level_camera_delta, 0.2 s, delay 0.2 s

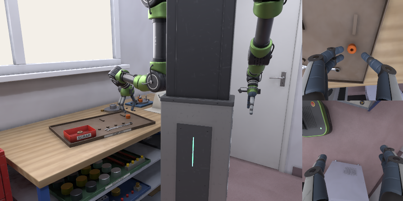R 628 391 1397, 0 100 0, 35 0 94, 126, tips 0 -75 146, 12 74 147, -12 74 147. L -145 373 1353, 0 100 0, 77 0 63, 42, tips 0 30 145, 12 -29 146, -12 -29 147. Base. Camera 436, 0 23 97, 100 1 0

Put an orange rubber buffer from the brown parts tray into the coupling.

R500500500 L500529499500500500500t500500500i500500500m500500500 B500500500
